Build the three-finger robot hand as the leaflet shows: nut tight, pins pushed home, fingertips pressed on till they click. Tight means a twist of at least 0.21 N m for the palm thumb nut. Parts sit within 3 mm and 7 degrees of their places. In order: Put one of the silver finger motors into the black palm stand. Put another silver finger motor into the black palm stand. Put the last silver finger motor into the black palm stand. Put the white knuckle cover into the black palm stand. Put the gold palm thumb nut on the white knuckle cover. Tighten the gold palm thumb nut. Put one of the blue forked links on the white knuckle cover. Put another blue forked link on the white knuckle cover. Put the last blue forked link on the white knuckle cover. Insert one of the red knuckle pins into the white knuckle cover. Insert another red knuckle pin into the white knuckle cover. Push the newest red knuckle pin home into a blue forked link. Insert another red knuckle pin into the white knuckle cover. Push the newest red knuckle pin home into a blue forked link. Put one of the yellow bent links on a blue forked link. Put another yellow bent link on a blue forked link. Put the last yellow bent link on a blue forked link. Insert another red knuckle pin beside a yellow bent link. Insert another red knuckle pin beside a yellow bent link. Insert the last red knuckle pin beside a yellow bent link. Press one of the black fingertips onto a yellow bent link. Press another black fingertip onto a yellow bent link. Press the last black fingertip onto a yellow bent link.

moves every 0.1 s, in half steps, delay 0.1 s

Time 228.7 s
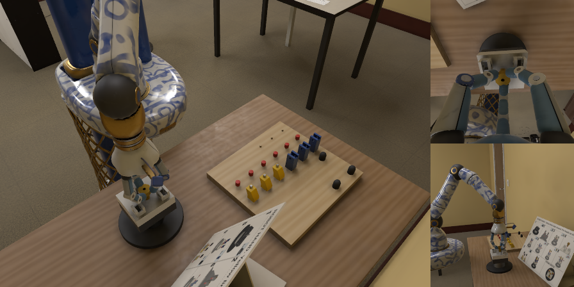C545 R460647358501600500400501490019t500484645i517506646m485512646e457538425

R499498503500514500500t501523486i461497475m526470473
hold
hold
Rt501518490i468496481m524476479
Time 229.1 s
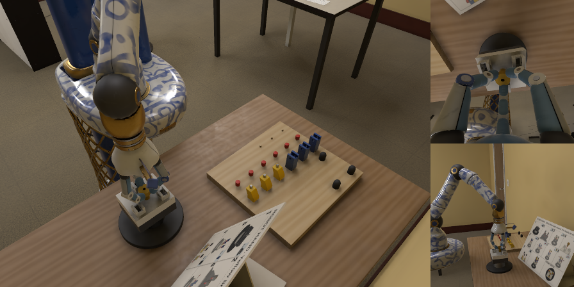C545 R460647358501600500400501498019t500484645i517506646m485512646e458538425

R499496503t500506497i490498496m508492495
Rt500499500i501500500m499500500
Rt500499500i501501500m499500500
Rt500499500i500502500m498500500
Rt500498500i500502500m498500500
Rt500494500i503505500m495502500
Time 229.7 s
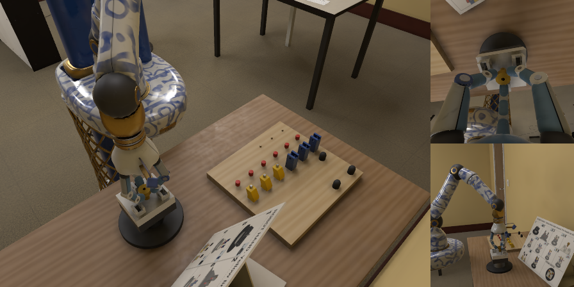C545 R460646359501600500400501499025t500481646i520506647m483513646e458538426

Rt500492500i504507499m494501500
Ri504508499
R500494500i502504500m497499500
R503484501500498500500t500500501i499501500m500498500
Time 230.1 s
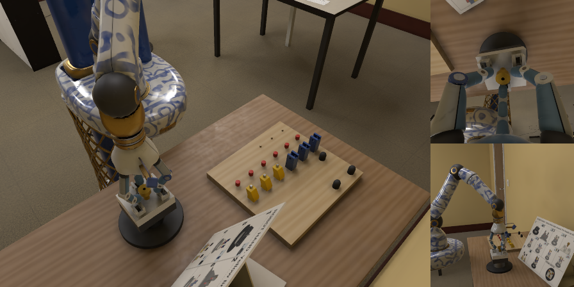C545 R460646359501600500400501499037t500474646i523513646m478514646e458538426

R513472507500490500500t500505499i493496499m506495498
R529466514500478500500t500501500i499499500m501499500
R562472530500456500500t500504499i496497499m505497499
R588482543501436502500t500498501i502501501m497502501
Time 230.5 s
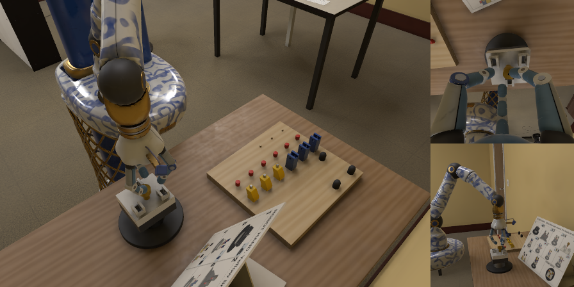C545 R464640361501600500401501487031t500476646i520512646m480511646e456535429

R604492551501424502500
R608496551502420499500t500498501m497502501
R606500552501420497500
R607502554499422498500
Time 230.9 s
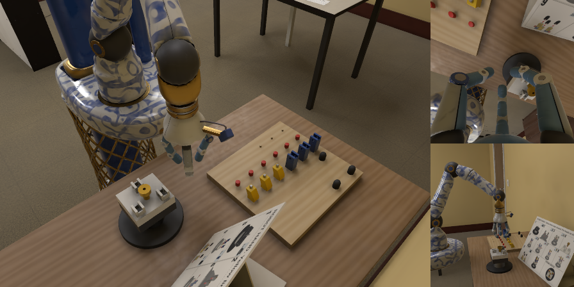C545 R487639372500600500424500435034t500475647i521512646m478513646e457534435

R609504553500422500500
R609506553502420499500
R608508551502420499500
R606510552501422497500
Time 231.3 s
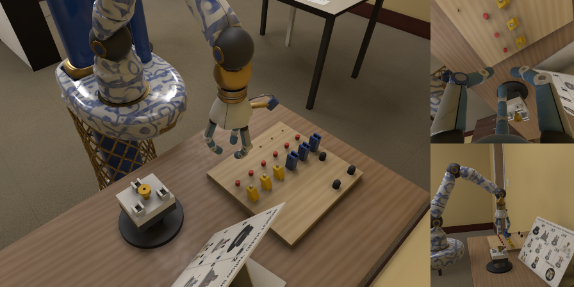C545 R510640384499600501474500403035t500475647i522513646m478513647e463536437

R609512553501422497500
R606512552501422497500
R607514554501420497500
R606516552499420498500
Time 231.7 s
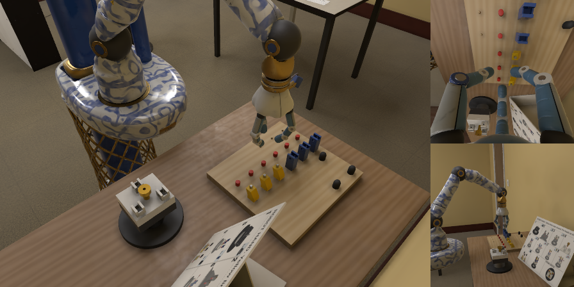C545 R534642396500600501533501406035t500475647i522513646m478513647e473542437

R608518551499422498500
R608520551501422497500
R604526551501424497500
R592530546499432498500
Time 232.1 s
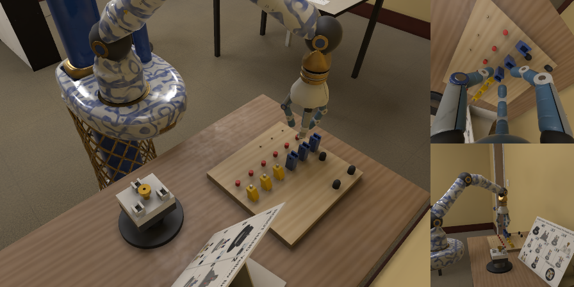C545 R557647408499600501580501441035t500475647i522513646m478513647e485552436

R567536531499452498500
R538538519501472497500
R516528505501488497500
R504516500
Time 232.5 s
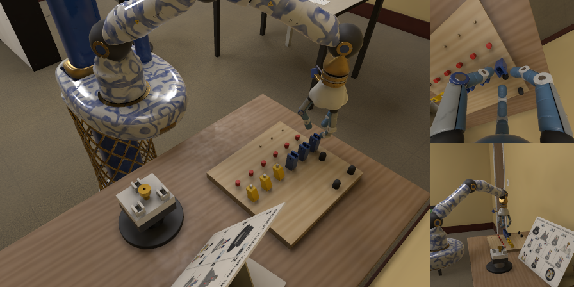C545 R569654414500600501595501469035t500475647i522513646m478513647e495564435

hold
R499502498500500500500
hold
hold
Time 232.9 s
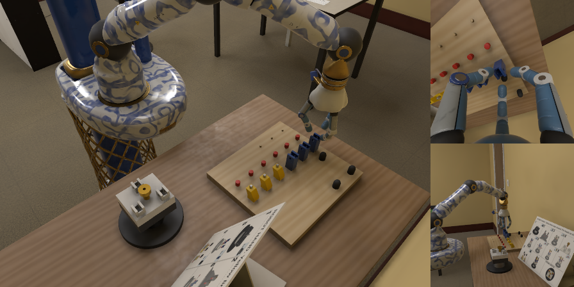C545 R570656414500600501595500470035t500475647i522513646m478513647e496565435

hold
R498508501
R497520504
R499532503
R498538501
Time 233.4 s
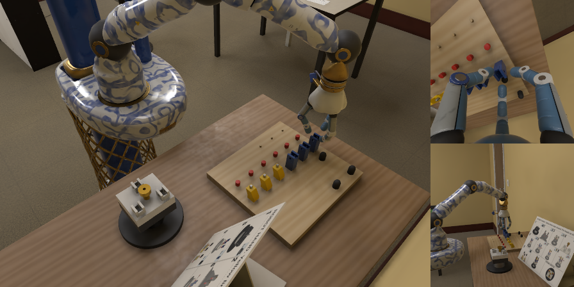C545 R569658414500600501595500469035t500475647i522513646m478513647e496566435

R498536501
R498526501
R500514500
hold
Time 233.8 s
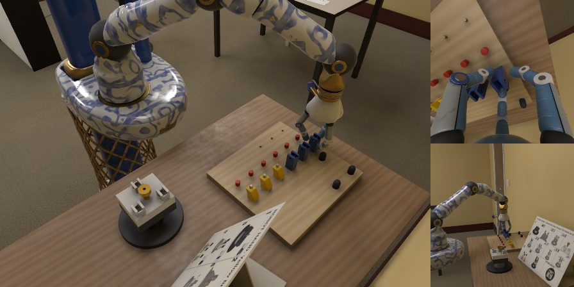C545 R569665414500600501595501469035t500475647i522513646m478513647e498569434

hold
Rt500503500i498499500m502499500
Rt500509500i493496500m507496500
Rt500512500i490494500m510494500
Rt500508500i492496500m508495500
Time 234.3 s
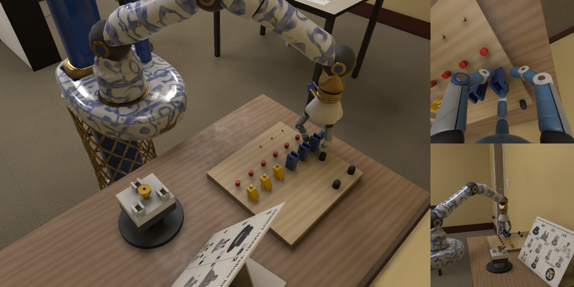C545 R569666414500600501595500469030t500478647i520512647m480512647e498569434

Rt500505497i494497497m507495496
Rt500510493i489494492m515489490
Rt500515490i485491488m520485485
R500494500i487493491m518486487
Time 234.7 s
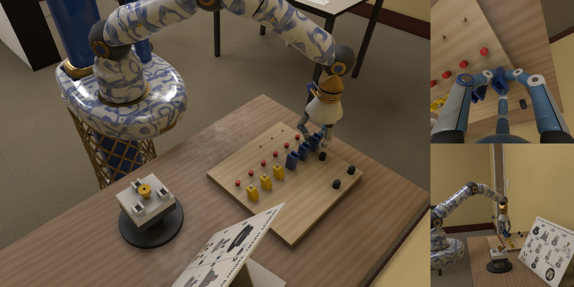C545 R569666414500600501595500469018t500482647i511507645m484512647e498569434

R500486500t500510495i495498497m510489493
R500476500
R500470500i496498498m509488493
R500474500
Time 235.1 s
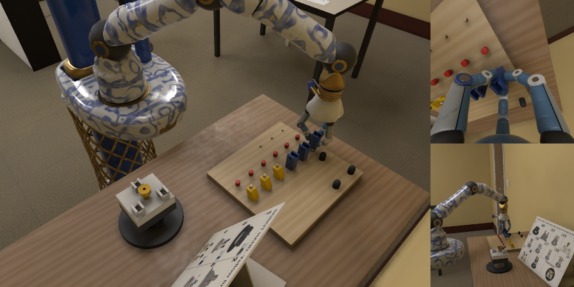C545 R569663414500600501595500469017t500482646i510506643m485512646e497568434

R498482501t500512494i493497496m511486491
Rt500514493i492496495m513485490
R500496500t500515492i490495494m515483489
hold
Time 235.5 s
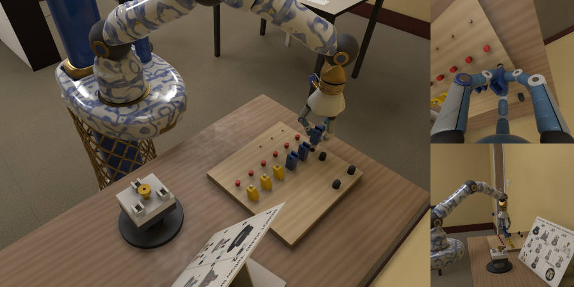C545 R569659414500600501595500469017t500482646i510506643m485511645e496566435

Ri491495495
hold
hold
Ri492496496m515482489
R498502501
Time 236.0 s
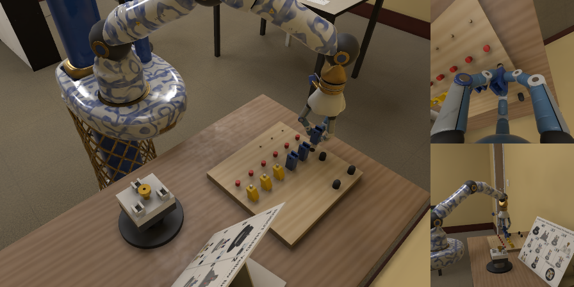C545 R569659414500600501595500469016t500482645i510506642m485511645e496566435

hold
hold
hold
R499492498t500516492i493496496m515482488
R499482498
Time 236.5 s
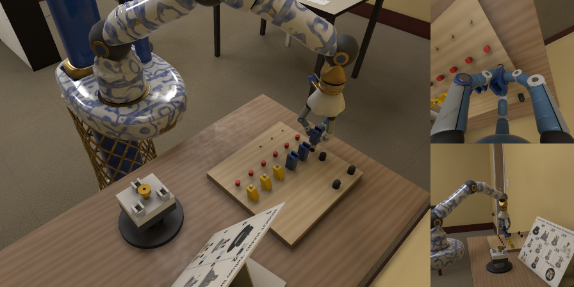C545 R569660414500600501595500469016t500482645i509506643m484510645e496566435

R491466496
R479450488
R451438473498502501500i494496497m515481488
R423434458
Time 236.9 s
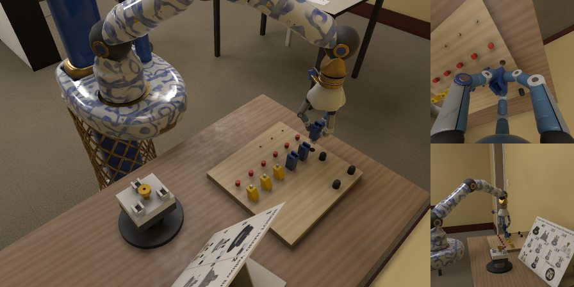C545 R567653413500600501595500469016t500482646i509506643m484510645e493562435

R404440447499502503500
R395450441e431438496
R391460438500502504500
R388464437i495497498m515481487
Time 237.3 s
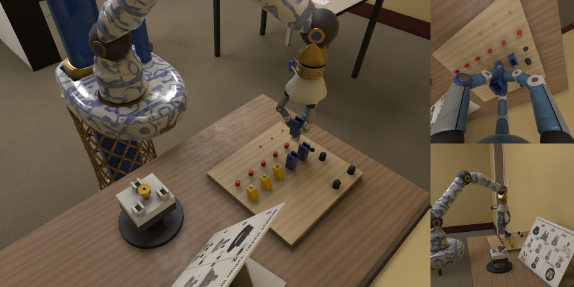C545 R548640402500600499595500468016t500481646i509506643m484510645e479547433

R386470436497502504500
R386474436497504504500
R386476436
R386480436500502504500
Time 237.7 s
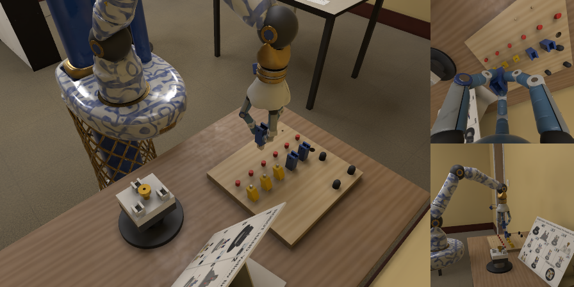C545 R524634388499600498594501466016t500481646i509506643m484510645e464538433

R386484436500502504500
R385486435498502505500
R386488436497502504500i496497498
R386490436499502503500
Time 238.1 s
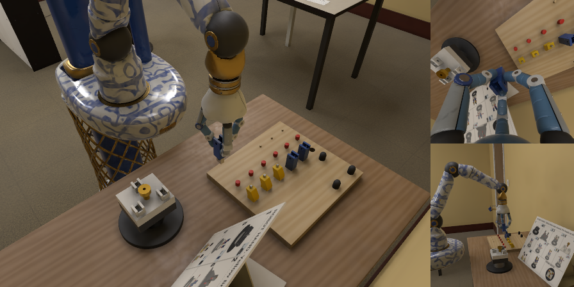C545 R500630374497600497594502465016t500481646i509506643m484510645e453533432

R385492435499502503500
R387496435497504504500
R389504439
R398510444499502503500t500517491i497497498m515480486
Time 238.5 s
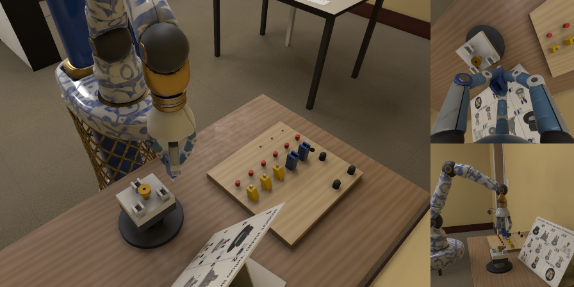C545 R475629360496600496593503463016t500481646i509506643m484510645e446532429

R424520455499502503500
R453530472
R479528490
R495516498
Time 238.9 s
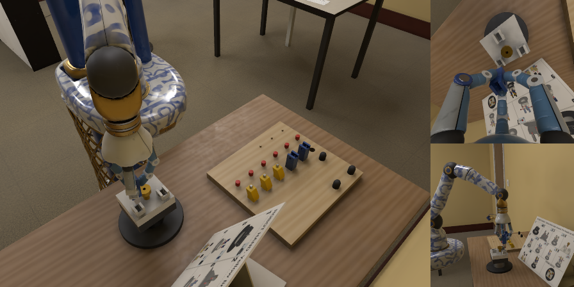C545 R458633350495600496592503462016t500481646i509506643m483509645e443534423

R500506500
R500502500498500501500i498497499m516481487
hold
hold
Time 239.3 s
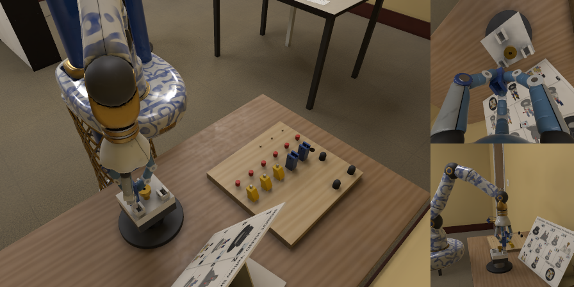C545 R457635350494600496592504462016t500481646i509506643m483509645e443535422

hold
R500500500502498499500
R501504502504494498500
R503506501507490496500
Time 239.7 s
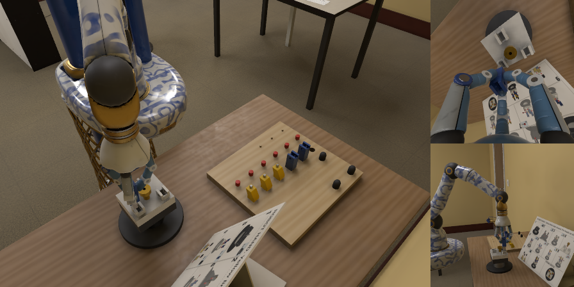C545 R457636350495600496593504463017t500481646i510505644m484509645e443535422

R503508501507488496500
R503508501504492496500
R501506502
R498508501
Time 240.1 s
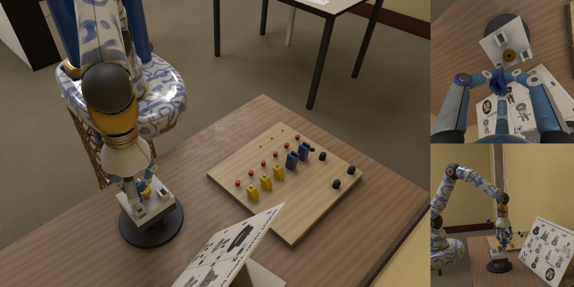C545 R458637350497600500595502469017t500481646i510505644m484509645e443536420

R498510501i498498499
R500510500
R500510500
R500510500
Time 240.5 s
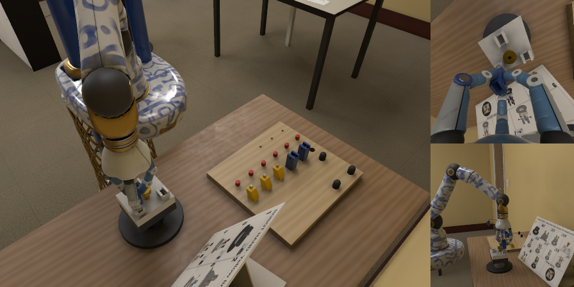C545 R458640350498600500595502469017t500481646i510505644m484509645e443536419

R500510500
R500508500
R500508500
R500506500t500509496i499499500m509491495
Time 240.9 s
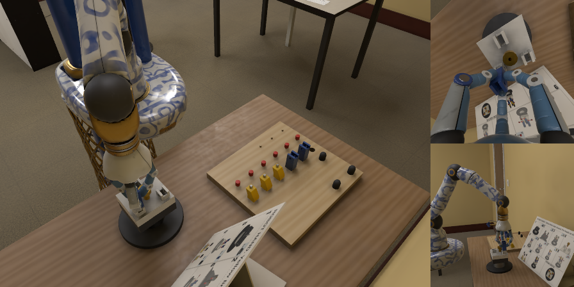C545 R458642350498600500595502469017t500481646i510505644m484509645e444537418

Rt500499500i499500500m501500500
Ri501500500m499500500
Rt500498500i501501500m498500500
Rt500498500i502501500m498500500
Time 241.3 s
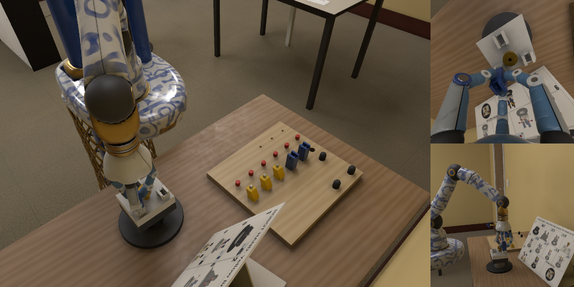C545 R458642350498600500595502469020t500479646i511506644m482511646e444537418

Rt500498500i503502500m498500500
Rt500494500i510506501m494503500
Ri510506502
Ri509506502m495503501
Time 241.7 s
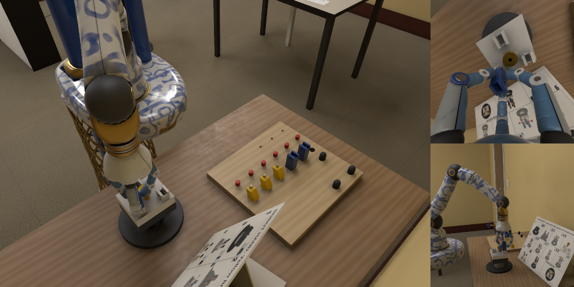C545 R458642350498600500595502469029t500475646i516509645m479512646e444537418

Rt500499501m499501501
Ri503502501m500500501
hold
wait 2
R500494500t500499500
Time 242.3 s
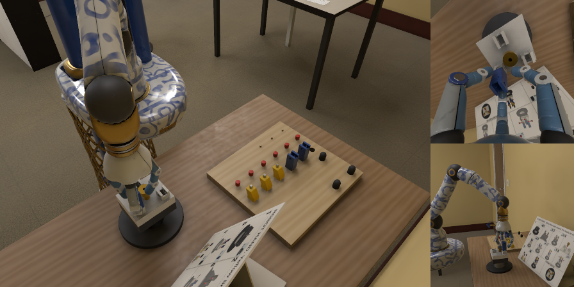C545 R458642350498600500595502469038t500473647i523514647m476514647e444537418

R500484500
R500466500
R506450504t500501500
R531446518t500505498i495497498m505497498
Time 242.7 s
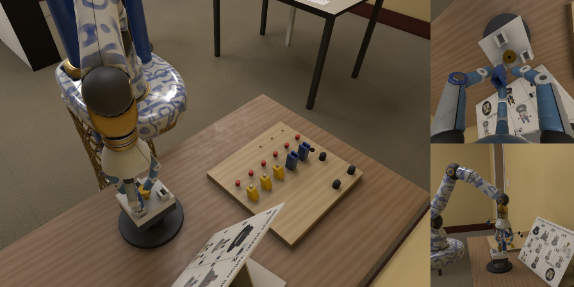C545 R458637350498600500595502469039t500472647i523514647m476514647e443536420

R563452533t500502500i499499500m502499500
R590470547t500503499i496497499m504497499
R605488555t500499501i501501501m499501501
R612500558502500499500m499500500
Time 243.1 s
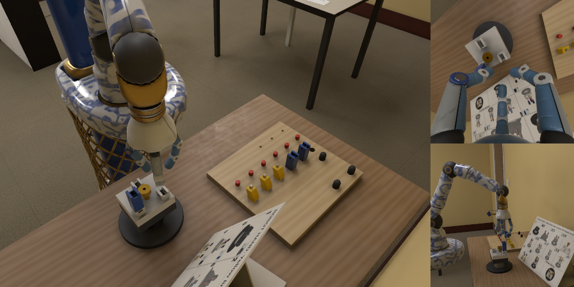C545 R473629358497600500595502469032t500475646i521512646m479512646e444533426

R613504560
R612508558
R612510558501498497500
R610514559
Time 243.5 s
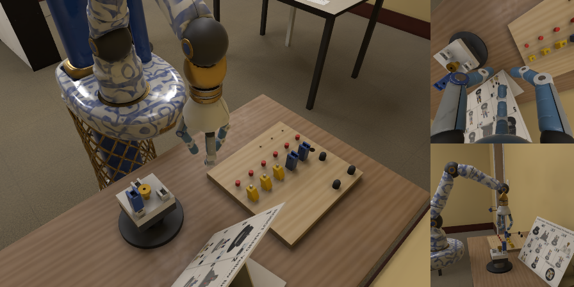C545 R497630371497600500595503469035t500474647i522513647m478512646e451534429

R610516559
R612518558
R609520557e558524509
R607524558498500496500
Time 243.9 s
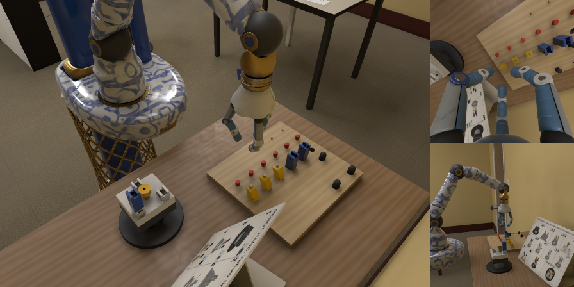C545 R521634385498600501595502470035t500474647i522513647m478512646e462538430

R609528557
R608534556
R605540555501500497500
R597548550
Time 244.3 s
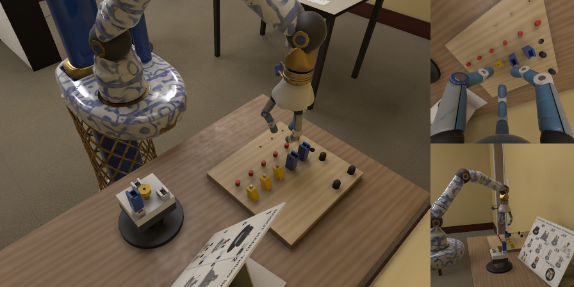C545 R544640397498600500595502470035t500474647i522513647m478512646e476546432

R582556544
R556558528
R529552513
R507534501
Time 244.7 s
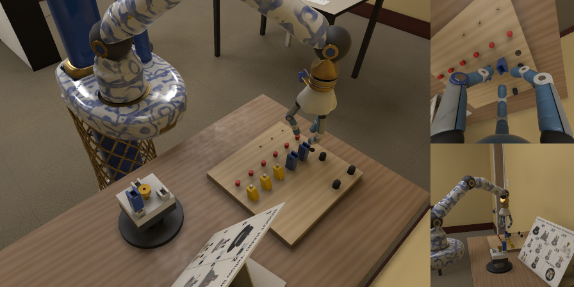C545 R560652406498600500595502470035t500474647i522513647m478512646e489558433

R499520498
hold
R500502500499500498500
hold
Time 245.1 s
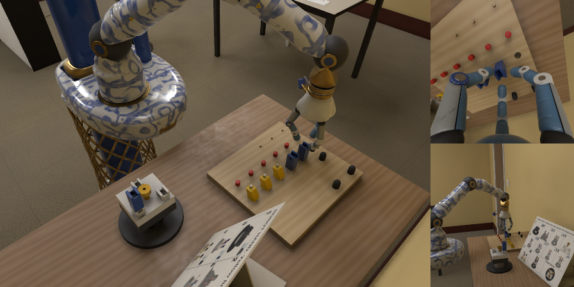C545 R560656406499600500595501470035t500474647i522513647m478512646e491560432

hold
hold
R500508500
R500518500500502500500
R500532500
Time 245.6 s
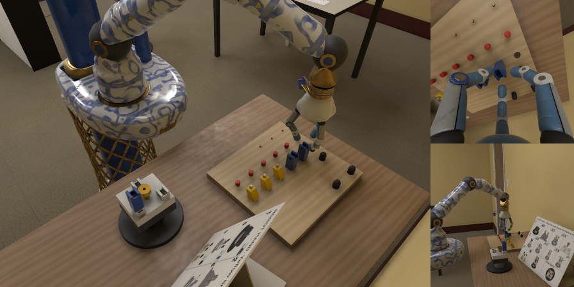C545 R560657406500600500595500470035t500474647i522513647m478512646e491560432

R500540500
R500534500
R500524500
R500512500
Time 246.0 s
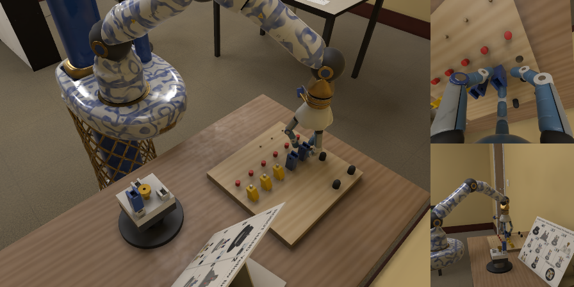C545 R560664406499600500595500469035t500474647i522513647m478512646e493563432

R500504500
hold
Rt500503500i498498500m502499500
Rt500509500i493495500m507497500
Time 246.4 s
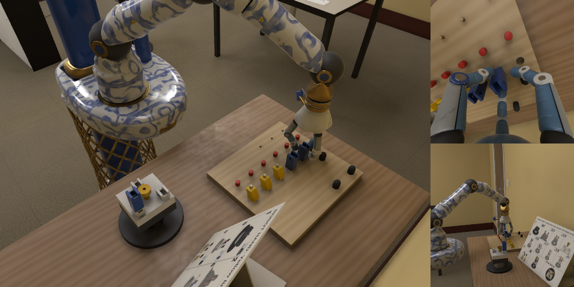C545 R560666406500600500595500469035t500474647i522513647m478512646e494564431

Rt500513500i490494500m510495501
Ri490495500m510494501
Rt500503497i496498497m504496497
Rt500508494i491495493m512490491
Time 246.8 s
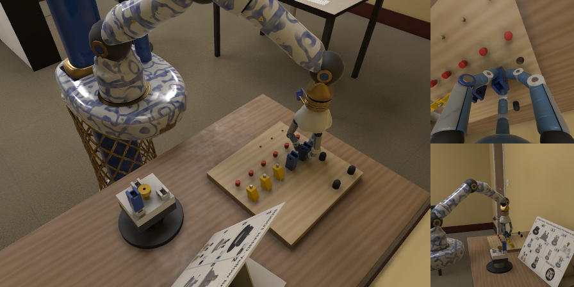C545 R560665406500600500595500469019t500482648i513507647m483512649e494564431

R500500500t500514491i487492489m518486485
R500494500t500515492i487492491
R500486500t500513494i491496495m514488491
R500476500t500510495i495498497m509489493
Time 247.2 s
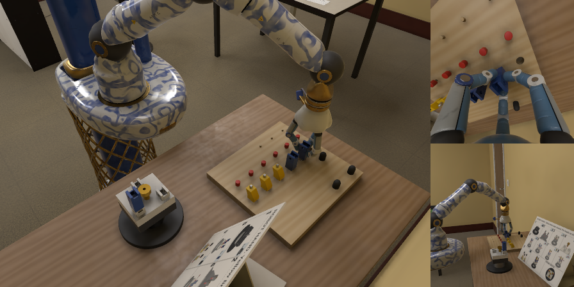C545 R560665406500600500595500469016t500482646i509505643m485511645e493564431

R500470500i495498498
R500474500m509488493
R500484500t500512494i493497496m512486492
R500492500t500514493i491495495m514485490
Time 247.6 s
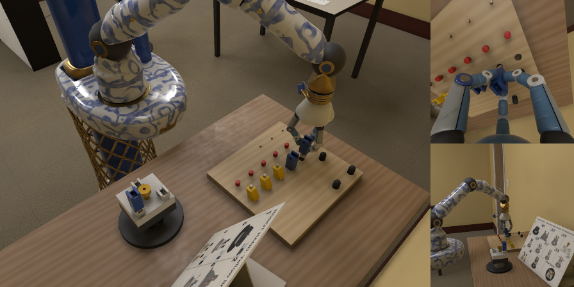C545 R560660406500600500595500469016t500482646i510506643m485511645e492561432

Rt500516492i489494494m516484489
Ri490495494
hold
R500498500
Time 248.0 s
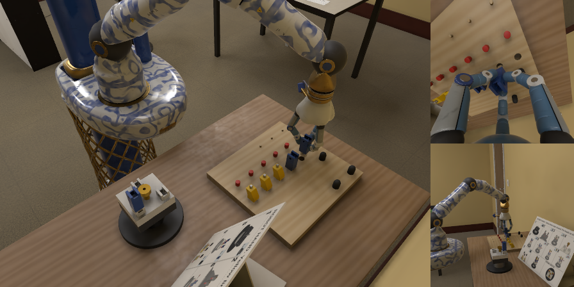C545 R560659406500600500595500469016t500482646i509505643m484511645e492561432

R500492500
R497482499i491495495m516483488
R491464496
R479448490
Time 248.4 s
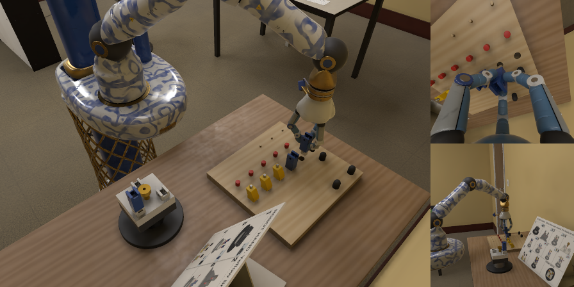C545 R560657406500600500595500469016t500482646i508505642m484511645e491560432

R451434478
R424428464499502503500
R403434454i492496495m515482488
R391446447499502503500
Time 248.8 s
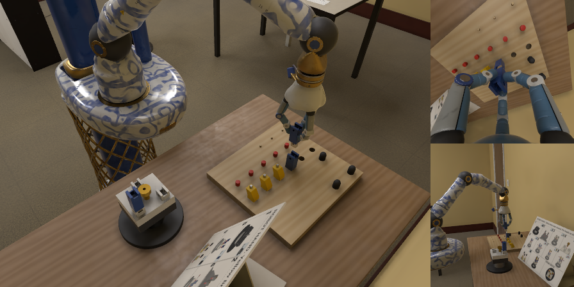C545 R548643400500600499595500468016t500482646i508505643m484510645e482550432

R385456443
R385462443500502504500
R383468444500502504500
R382474443500502504500i493496497m516482488
